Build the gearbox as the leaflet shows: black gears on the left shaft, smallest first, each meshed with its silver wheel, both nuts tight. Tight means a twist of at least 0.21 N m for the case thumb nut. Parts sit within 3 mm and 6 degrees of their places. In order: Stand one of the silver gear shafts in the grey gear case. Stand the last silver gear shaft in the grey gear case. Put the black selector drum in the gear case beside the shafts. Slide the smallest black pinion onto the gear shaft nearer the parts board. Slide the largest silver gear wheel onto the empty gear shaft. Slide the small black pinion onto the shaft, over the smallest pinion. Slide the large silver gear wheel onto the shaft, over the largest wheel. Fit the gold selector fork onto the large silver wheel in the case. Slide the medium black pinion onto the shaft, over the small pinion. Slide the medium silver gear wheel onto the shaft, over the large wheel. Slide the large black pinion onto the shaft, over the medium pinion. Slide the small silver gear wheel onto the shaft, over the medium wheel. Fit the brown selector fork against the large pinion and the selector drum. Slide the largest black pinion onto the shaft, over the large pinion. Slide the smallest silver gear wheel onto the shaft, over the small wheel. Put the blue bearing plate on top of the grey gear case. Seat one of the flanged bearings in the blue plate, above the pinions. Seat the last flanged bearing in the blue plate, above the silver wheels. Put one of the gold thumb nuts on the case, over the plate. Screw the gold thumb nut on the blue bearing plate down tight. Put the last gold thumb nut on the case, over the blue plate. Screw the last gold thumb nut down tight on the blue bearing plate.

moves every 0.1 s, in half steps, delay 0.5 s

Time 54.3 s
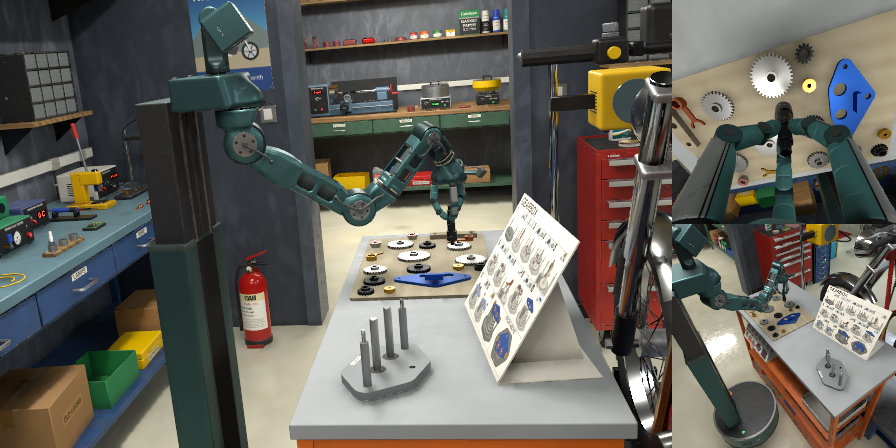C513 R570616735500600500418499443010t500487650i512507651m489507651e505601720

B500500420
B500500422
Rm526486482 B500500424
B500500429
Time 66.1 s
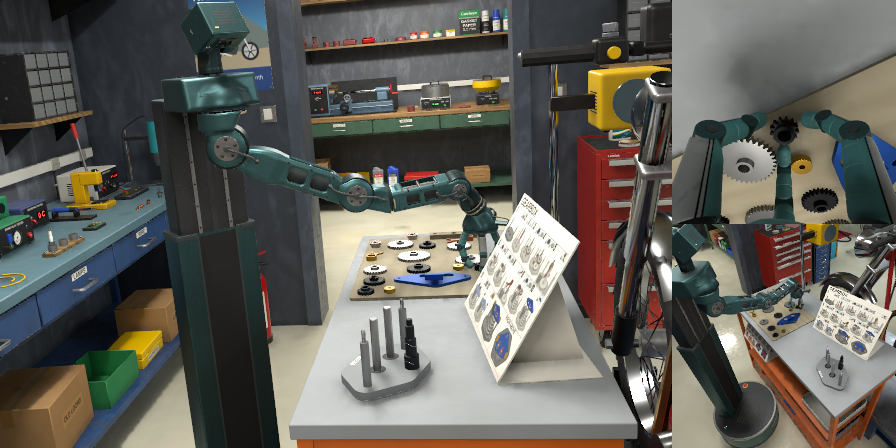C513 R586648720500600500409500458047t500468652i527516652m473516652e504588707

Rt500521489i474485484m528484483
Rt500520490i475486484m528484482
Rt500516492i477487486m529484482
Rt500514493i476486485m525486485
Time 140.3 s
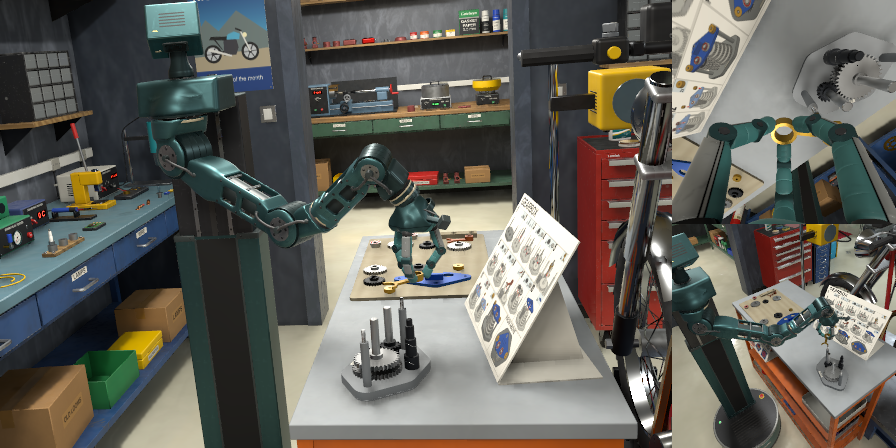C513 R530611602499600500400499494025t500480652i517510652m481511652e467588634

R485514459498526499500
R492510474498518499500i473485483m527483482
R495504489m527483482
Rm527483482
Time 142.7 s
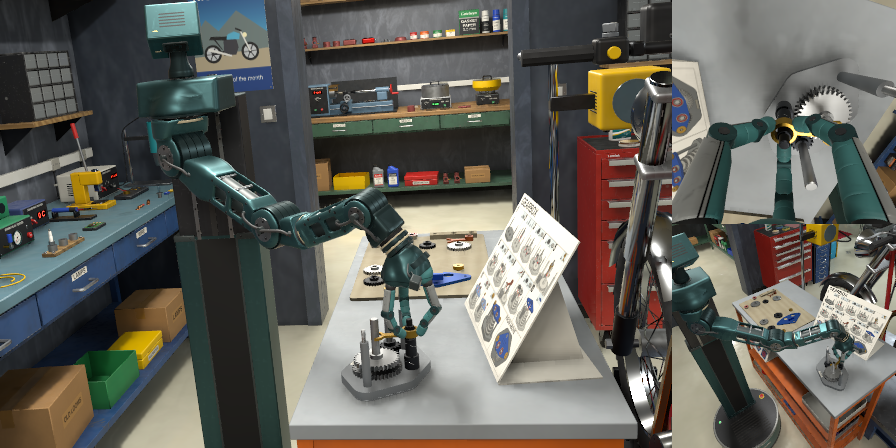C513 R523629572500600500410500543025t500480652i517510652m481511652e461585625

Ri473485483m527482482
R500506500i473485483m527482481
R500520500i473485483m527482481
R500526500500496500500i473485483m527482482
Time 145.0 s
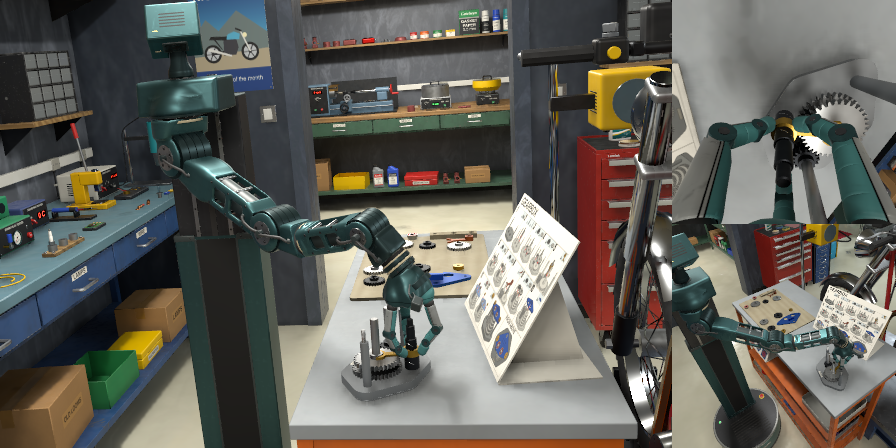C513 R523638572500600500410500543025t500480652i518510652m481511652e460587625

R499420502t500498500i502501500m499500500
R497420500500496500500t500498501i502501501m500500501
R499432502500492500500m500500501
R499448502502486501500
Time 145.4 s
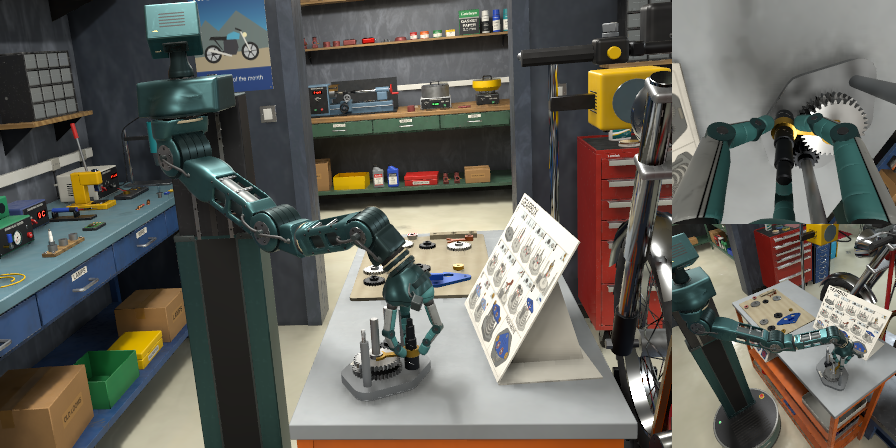C513 R523637572500600500410500543030t500477652i520511653m478513652e460587625

R502458501502480501500
R502472501500482500500
R500488500500490500500
hold
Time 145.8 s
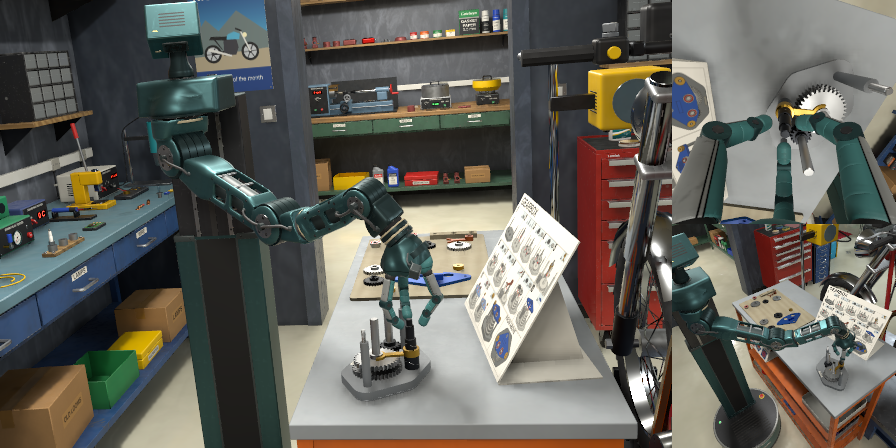C513 R523621572500600500409500542034t500475652i522513652m478513652e462583624

hold
hold
B499500503
B494500513
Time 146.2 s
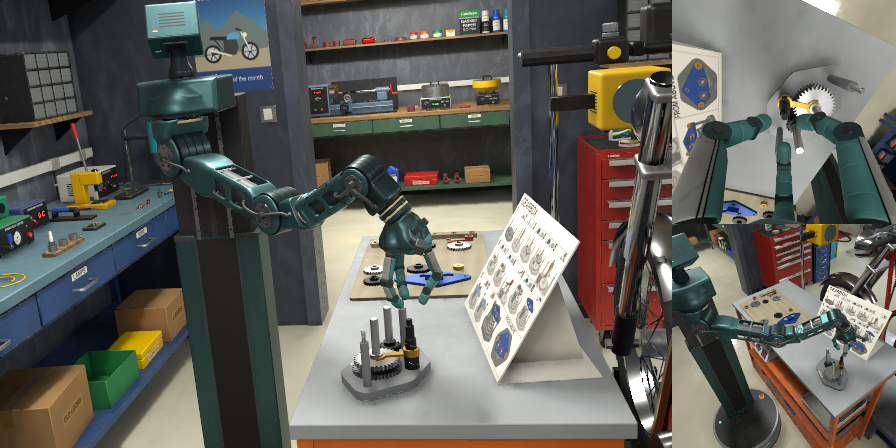C513 R523612572500600500405500531035t500474653i522513653m478513652e462577622

B488500527
R502498507 B481499541
B476499553
R503498510 B471498562
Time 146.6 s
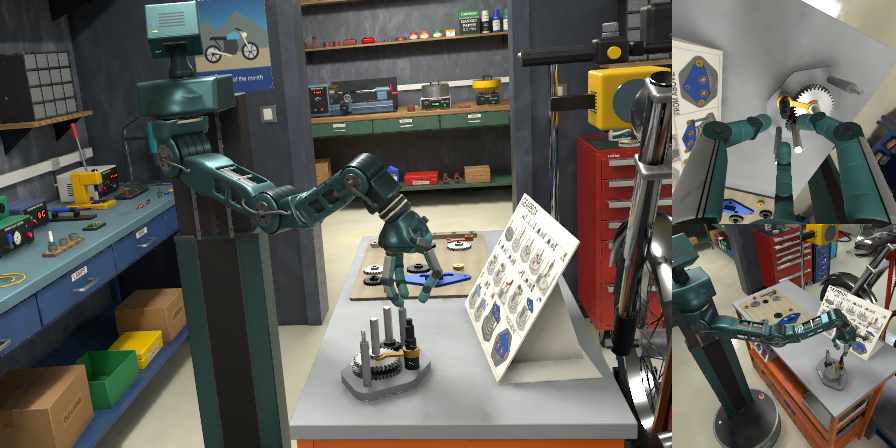C513 R523612572500600500404500529035t500474653i522513653m478513652e462576621

B468498570
R500500503 B466498575
B465497576
B464497577
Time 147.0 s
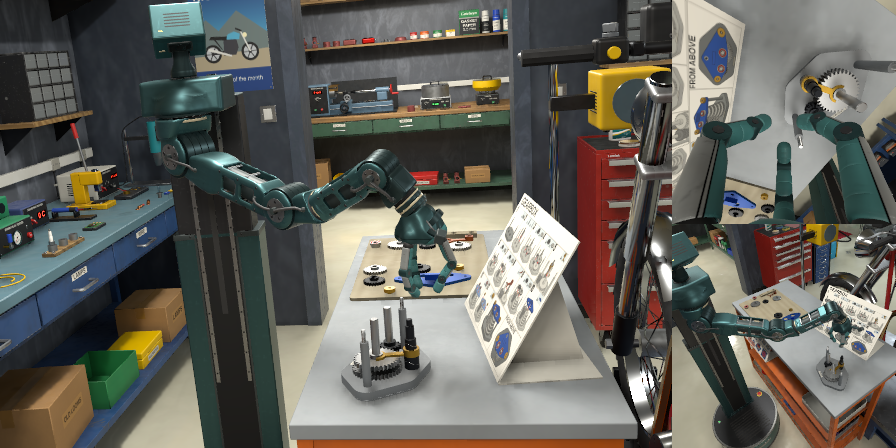C513 R534612589500600501402500521035t500474653i522513653m478513652e468577630

B466497571
B470498564
B474498555
R498500493 B478499546
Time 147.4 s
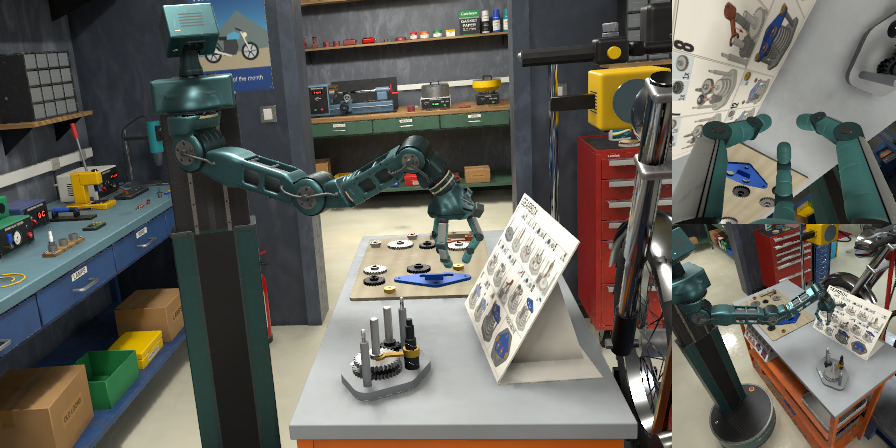C513 R555612632500600500400500500035t500474653i522513653m478513652e481577657

R498500493 B484499533
R499500494 B491499520
B497499509
R501502491 B503499509
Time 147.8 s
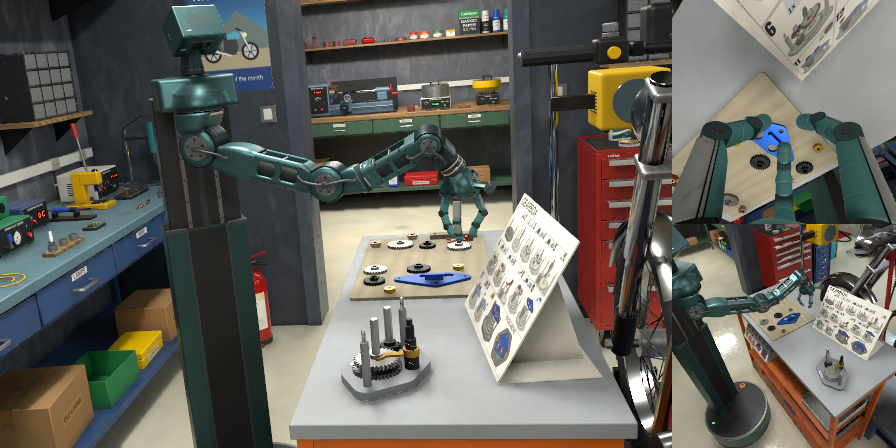C513 R566612679500600500402500479035t500474653i522513653m478513652e489577689

B508500521
R501500498 B512500538
B516500551
R501500506 B520501561
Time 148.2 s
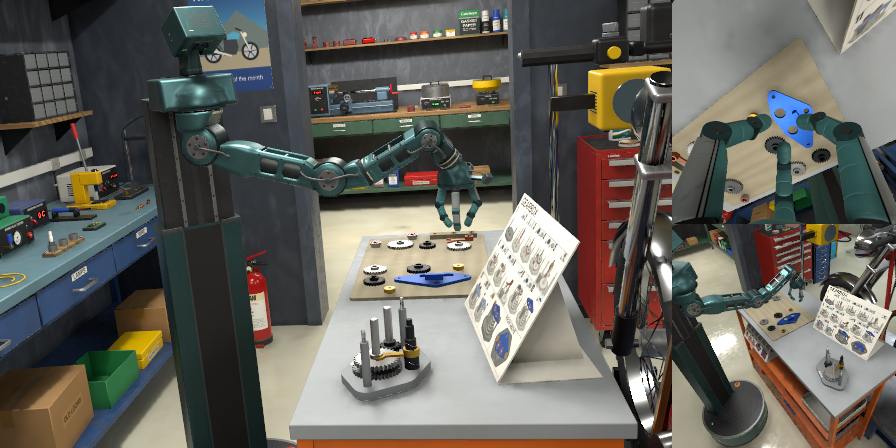C513 R568612699500600499404500471035t500474653i522513653m478513652e490577705

B523501569
R502502501 B524501574
B525501576
B524501576
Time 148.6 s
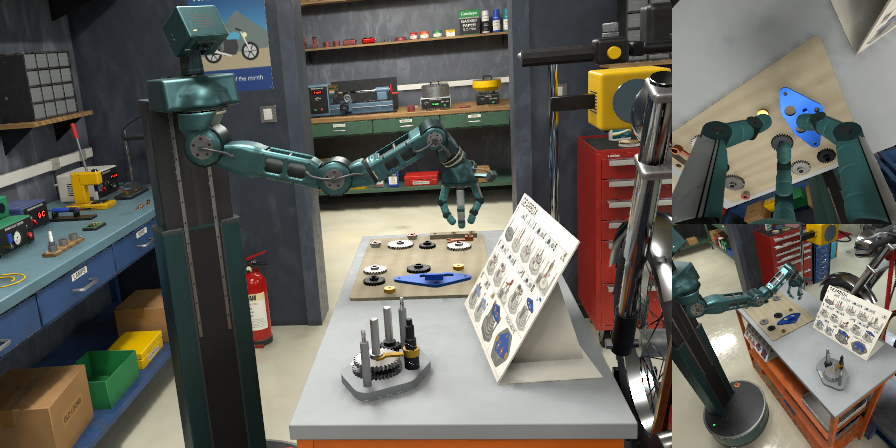C513 R572612707500600500407500463035t500474653i522513653m478513652e493577707

B523501572
B521501566
B518501556
B514501544
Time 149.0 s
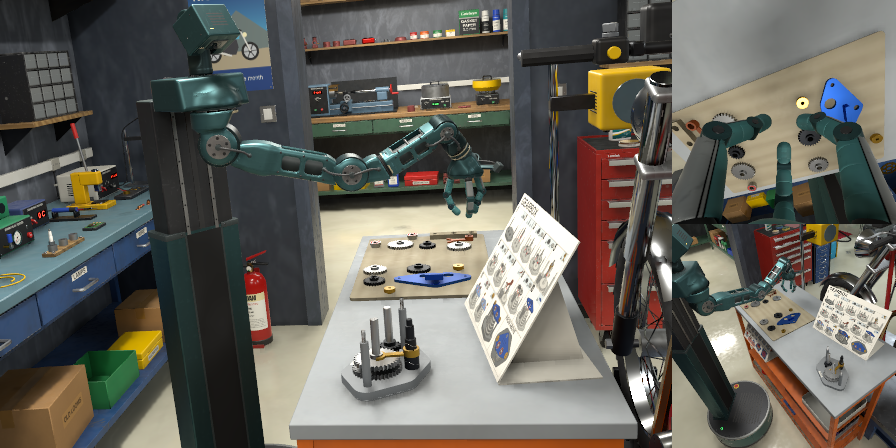C513 R580612735500600500416500445035t500474653i522513653m478513652e502577718

R498498496 B509500529
B505500514
R498498496
hold
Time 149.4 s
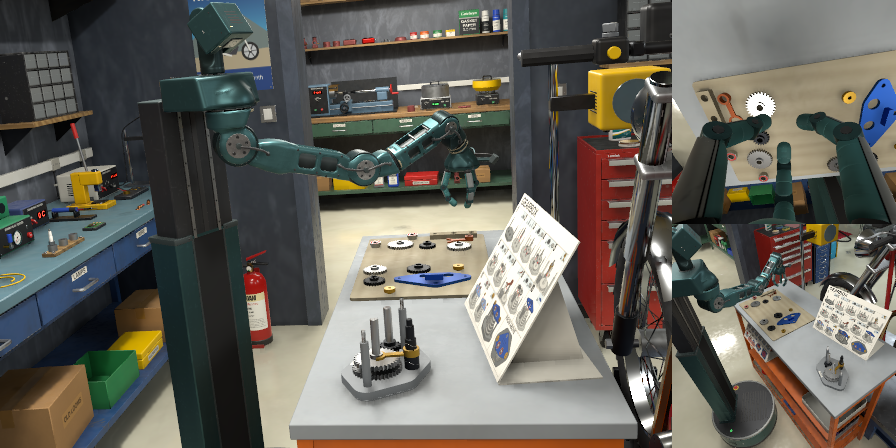C513 R582612763500600500429500430035t500474653i522513653m478513652e509576731

hold
hold
hold
hold
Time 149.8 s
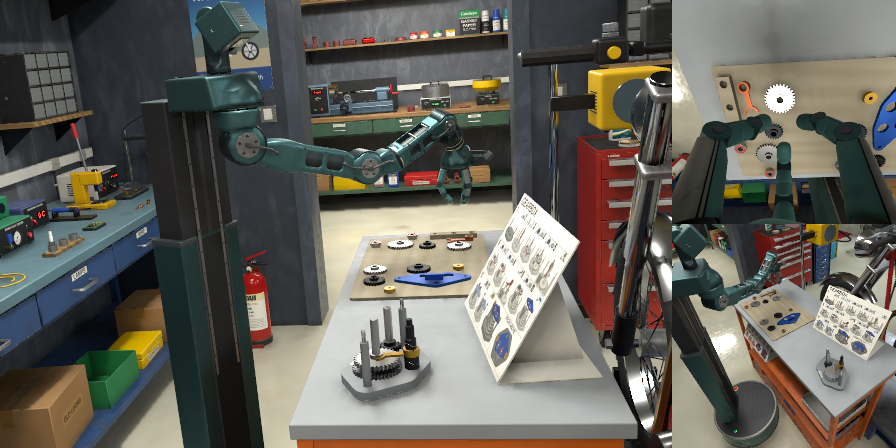C513 R581612773500600500434500425035t500474653i522513653m478513652e512577737

R500500500
hold
hold
R485516507500494500500t500496500i503502500m497502500
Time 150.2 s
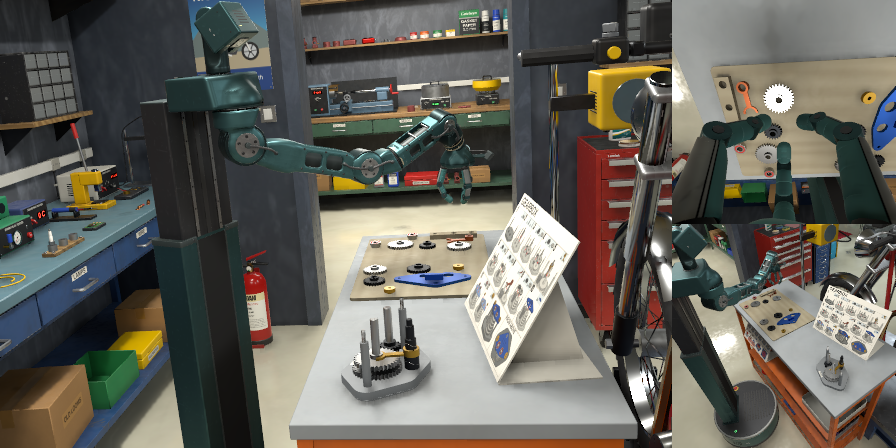C513 R581612772500600500434500425035t500474653i522513653m478513652e512577737

R470534518500486500500t500491500i508505500m492505500
R453554530500476500500t500488500i511506500m489506500
R442566539500470500500t500491500
R435574542500470500500
R435572539500470500500
R441566534499470502500
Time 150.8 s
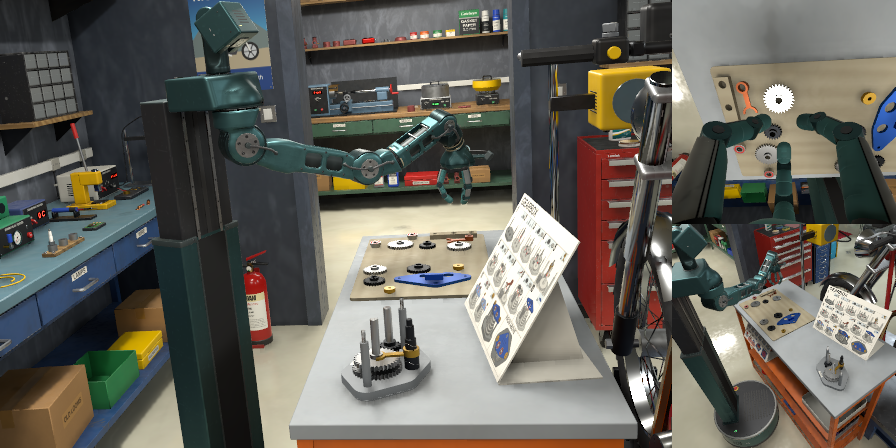C513 R580613772500600500435500424037t500473653i523513653m477513653e511578737

R449556530499474502500
R464542523502482501500
R477528515502488501500
R488512506
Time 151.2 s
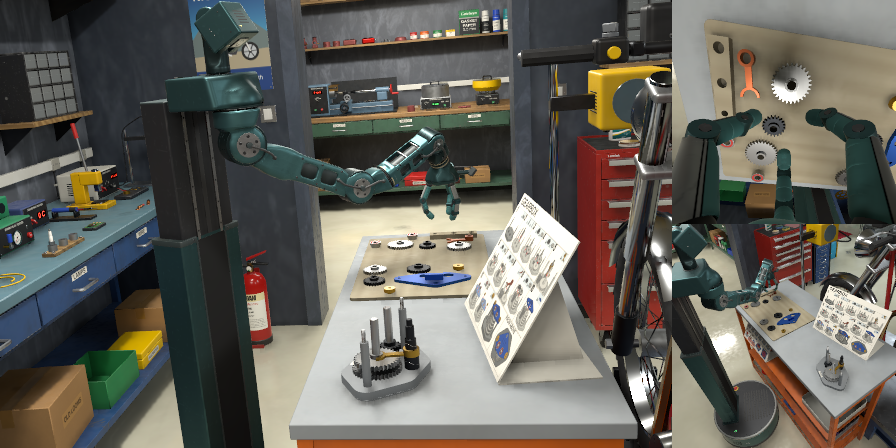C513 R569626780500600500452500412060t500461653i533519653m467519653e504592739

R496502502500498500500
hold
hold
R503504492500504500500
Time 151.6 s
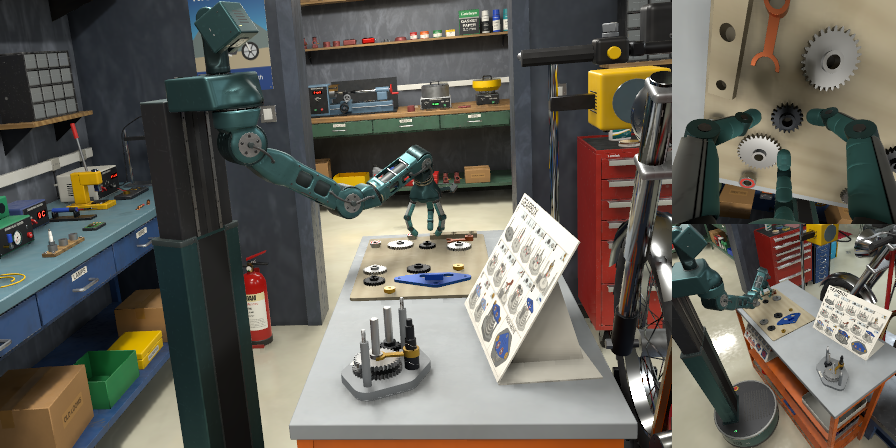C513 R558639787500600499469499405061t500461653i534520653m466519653e497601740

R506512485500508500500
R505522484500508500500
R504530488
R505530494500502500500
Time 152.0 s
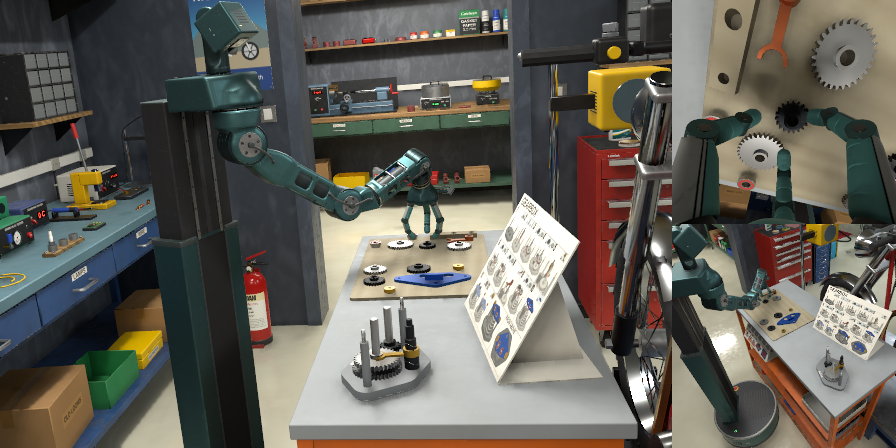C513 R556640787500600499472500404061t500461653i534520653m466519653e496602741

R502524497
R500514500
hold
Rt500503500i497498500m502499500
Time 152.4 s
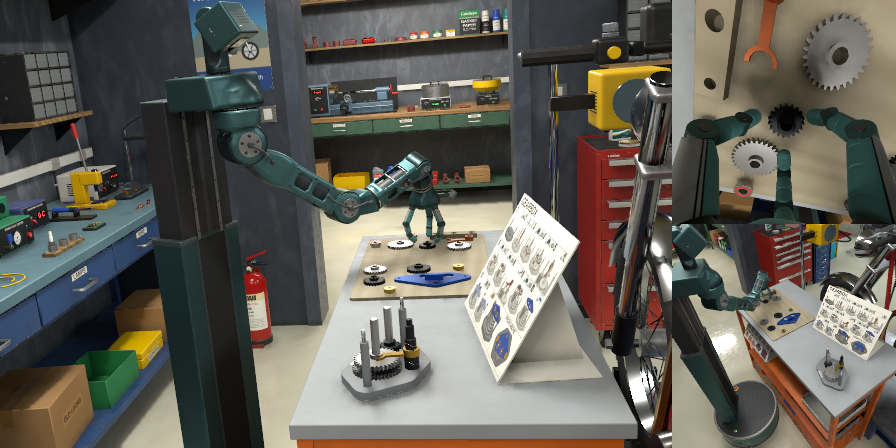C513 R557644785500600500467500405061t500461653i534520653m466519653e495603739

Rt500509500i492496500m507496500
Rt500512500i489494500m510494500
Rt500512500i489494500m511494500
Rt500504498i495497498m505497498
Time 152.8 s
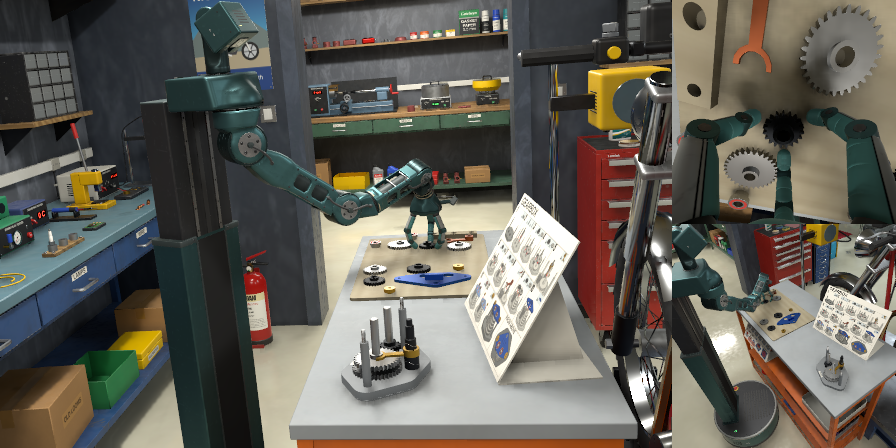C513 R558647784500600500467500406061t500461653i534520653m466519652e495604738

Rt500512494i485491492m516491492
Rt500520490i474485485m526485485
Rt500523490i472484485m529483485
Rt500517492i472484485
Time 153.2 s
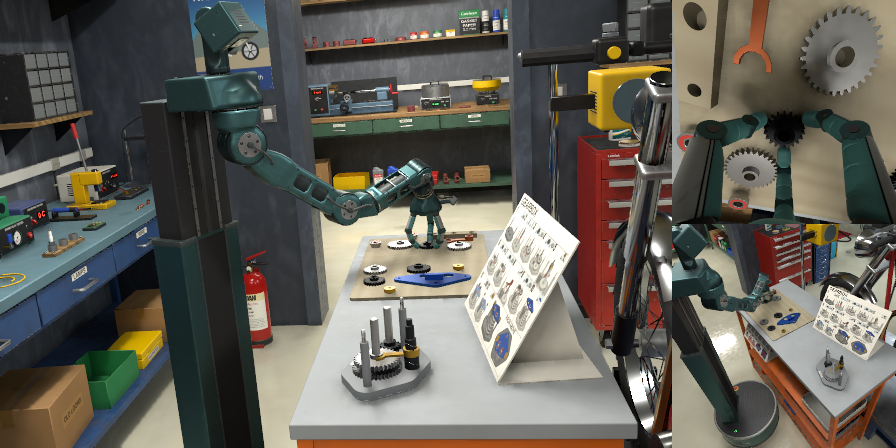C513 R558647784500600499467500406048t500469653i528516653m471517653e495604739

Rt500514494i475486487m525486487
hold
hold
hold
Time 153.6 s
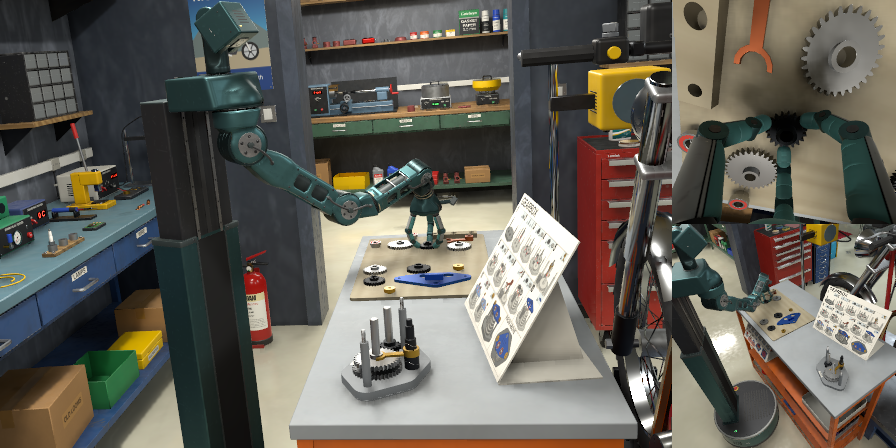C513 R558647785500600500467500406036t500477649i525514651m475514650e495604739

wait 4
R498496499
R498478499
R500462500
R501456498
R500466497
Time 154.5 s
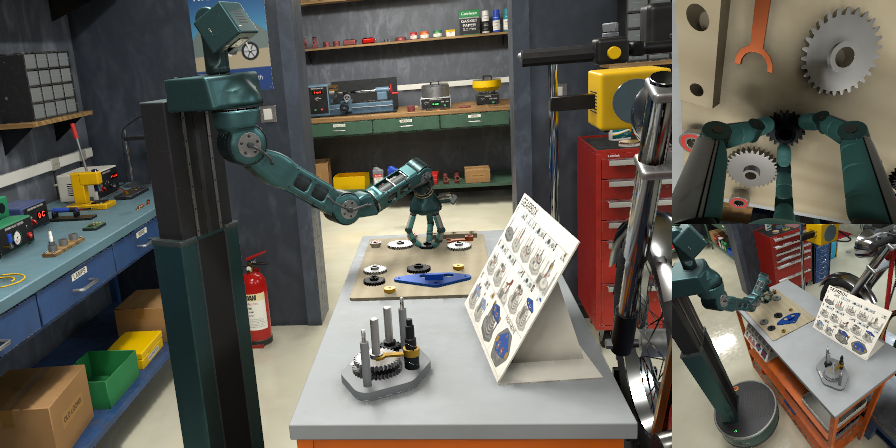C513 R558647785500600500467500406036t500478650i524514651m475514651e495604739

hold
hold
hold
hold
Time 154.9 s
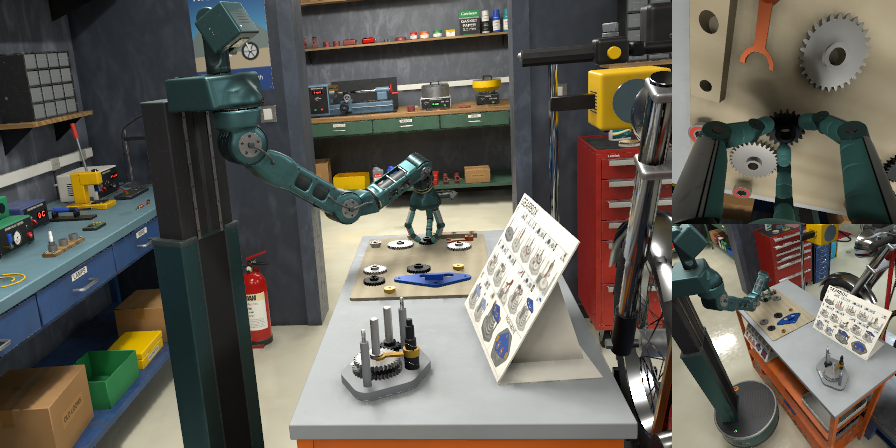C513 R558642785500600500467500406036t500478650i524514651m475514651e495604739

R498496476500506500500
R495492449500514500500
R493488421500522500500
R490484401500526500500
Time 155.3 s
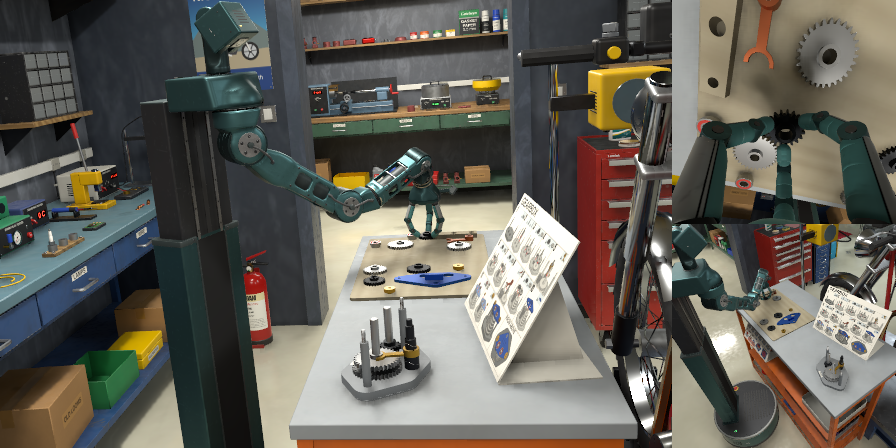C513 R558639784500600500467500406036t500478650i524514651m475514651e496603739

R487484392500528500500
R486484391499530502500
R486484391499530502500
R487484392499528502500
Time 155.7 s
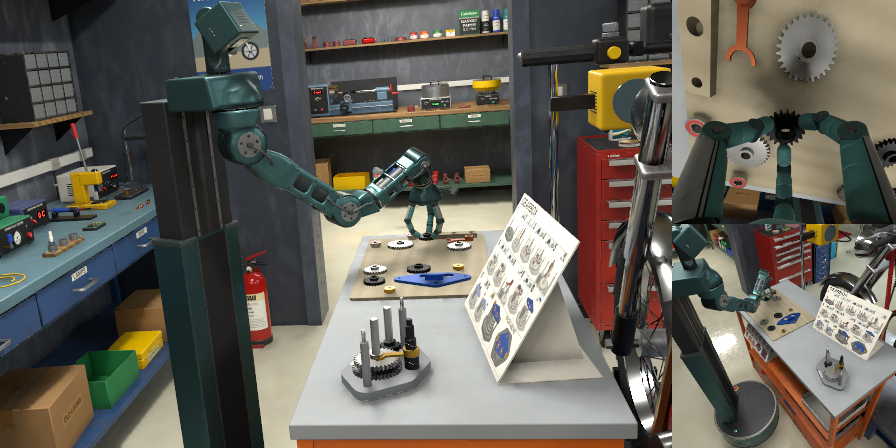C513 R557638777500600500460500408036t500478650i524514651m475514651e495605736

R487484392499528502500
R488484390499530502500
R488486390499530502500
R487486392499530502500
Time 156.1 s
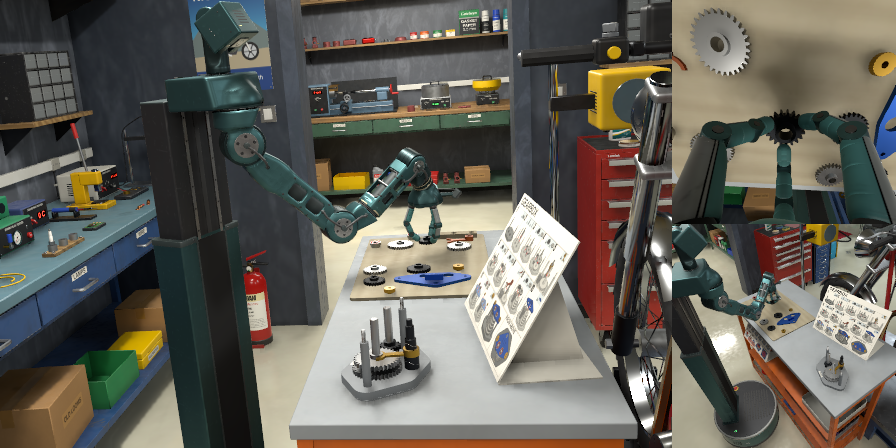C513 R554635754500600500442500419036t500478650i524514651m475514651e491613726

R487484392499528502500
R487484392500528500500
R488484390498528499500
R488486390499530502500
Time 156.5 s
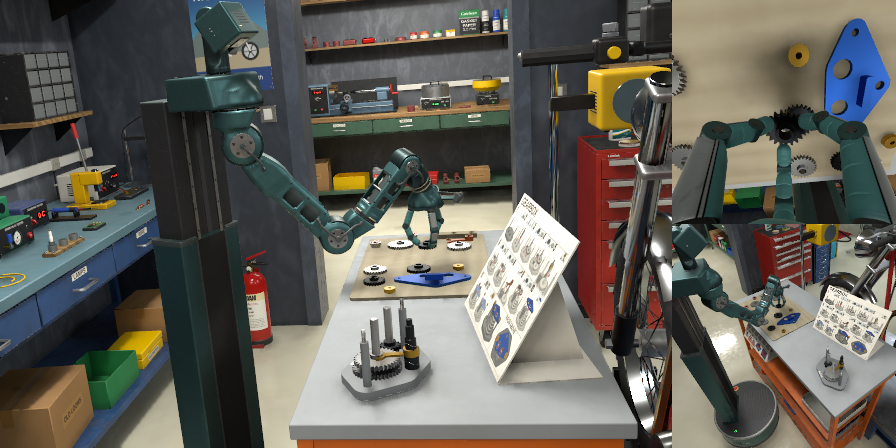C513 R551631731500600500425500433036t500478650i524514651m475514651e489617715

R489484393499530502500
R489484393499528502500
R486484393498528499500
R483482394498530499500
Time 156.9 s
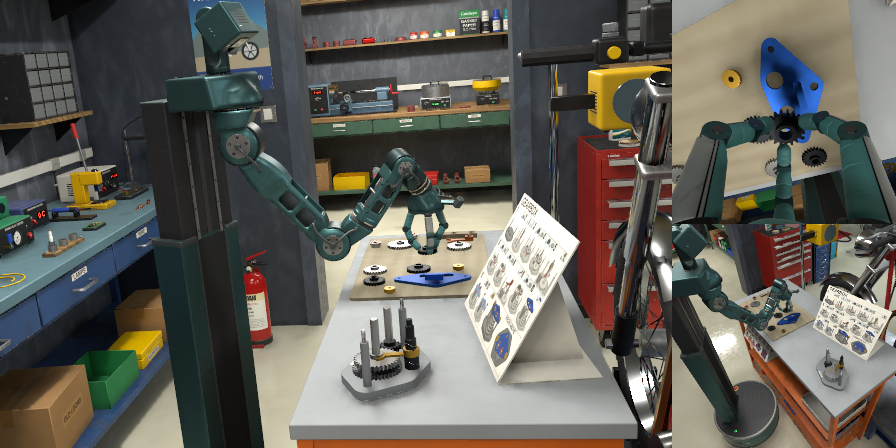C513 R549628707500600501413500451036t500478650i524514651m475514651e488618704

R480482394500528500500
R479480393499528502500
R476480394497528500500
R474480397497528500500
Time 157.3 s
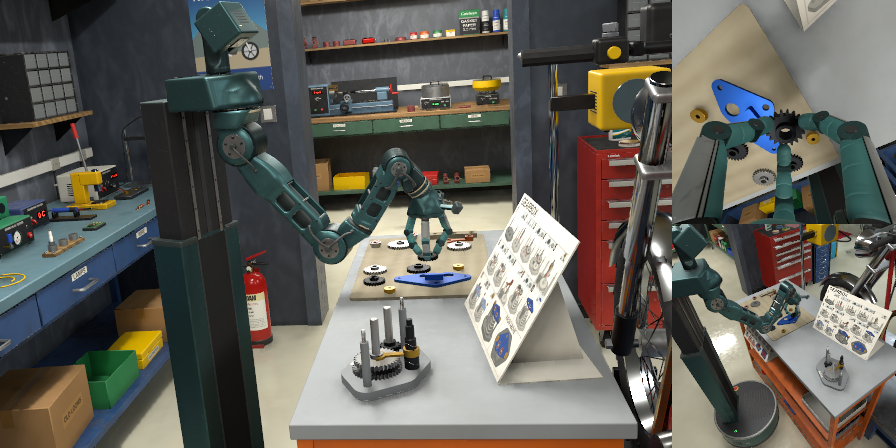C513 R546625684499600501404500471036t500478650i524514651m475514651e488617693

R471478397500526500500
R467476396500526500500
R464476397498526499500
R460476399498524499500
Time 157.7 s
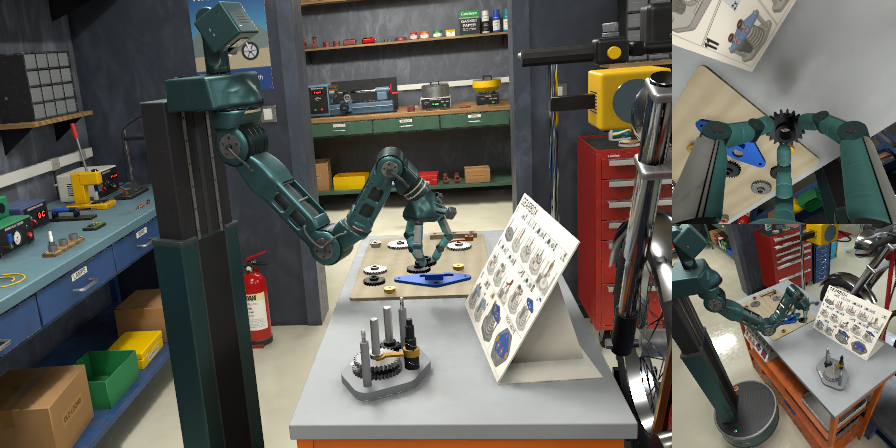C513 R542621660499600501400500492036t500478650i524514651m476514651e487614681

R453480401499524502500
R450484402499524502500
R452488403498524499500
R452492406498524499500
